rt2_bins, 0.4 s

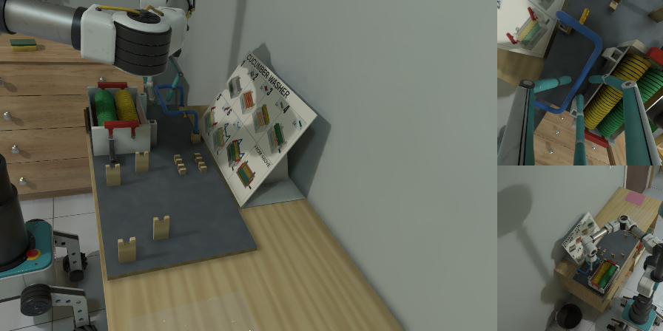R 502 -22 116, 5 0 -100, -100 5 -5, 42, tips 0 -28 199, 24 14 200, -23 13 200. Base. Camera 245 -1051 635, 42 71 -57, 90 -41 16

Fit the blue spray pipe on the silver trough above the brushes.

0 128 128 128 128 128 128 212 128 133 127 123 125 128 133 125 128 128 128 128
